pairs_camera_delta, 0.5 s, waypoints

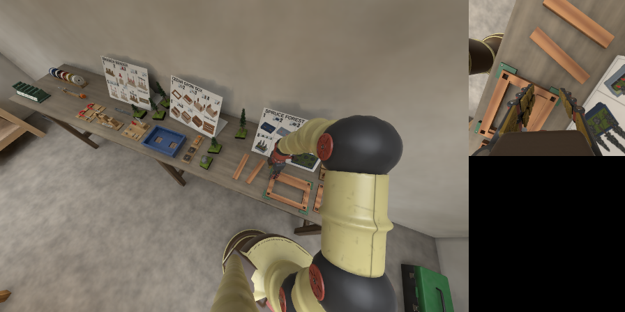R 219 92 921, 1 48 88, -13 -87 47, 57. Base. Camera 928, 0 -48 -88

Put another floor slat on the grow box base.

position x=-76 y=-13 z=+39 rotation rx=-0.4 ry=-20.5 rz=-37.3 grip=+7 | base forward=+0 left=+0 turn_left=+0.0
